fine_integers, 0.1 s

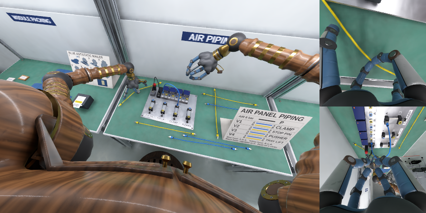R 706 -39 340, -3 58 -81, -69 58 44, 27, tips 0 -23 178, 23 0 179, 0 23 179, -23 0 179. L 675 407 39, 0 1 -100, -58 -82 -1, 0, tips 0 9 165, 123 0 173, 0 -8 164, -130 0 171. Base. Camera 104 19 871, 49 13 -86, 25 -97 0
70591,-3948,34049,-10508,26133,8513,2665,0,-2343,17840,2298,-40,17864,15,2282,17858,-2288,11,17869,67473,40740,3949,-29884,9482,-30,0,0,893,16453,12323,36,17332,8,-802,16432,-12982,20,17057,0,0,0

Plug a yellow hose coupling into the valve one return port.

70542,-3974,34075,-10506,26129,8513,2696,0,-2262,17841,2280,1,17871,15,2314,17873,-2282,11,17856,67489,40762,9262,-29902,9501,3,0,0,-1074,14641,11553,36,17653,5,2086,13621,-12939,19,17088,4,-8,-3
